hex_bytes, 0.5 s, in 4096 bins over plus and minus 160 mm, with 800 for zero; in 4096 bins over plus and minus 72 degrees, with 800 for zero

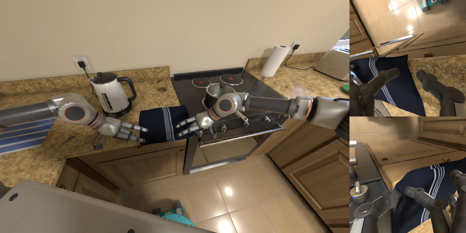R 86 488 366, -53 85 7, -82 -49 -29, 0, tips 0 -17 144, 23 77 145, 0 0 144, -23 77 145. L -209 457 302, 48 87 11, -87 45 21, 28, tips 0 24 145, 23 -101 131, 0 -22 146, -23 -102 129. Base. Head 12 46. Camera 1428, 0 72 69, 100 0 0

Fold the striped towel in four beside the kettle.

800800800800800800FFF80080080080080080080080080080080080093088E8A69516EF648C74800800800800800800800800800800800800800800800800800
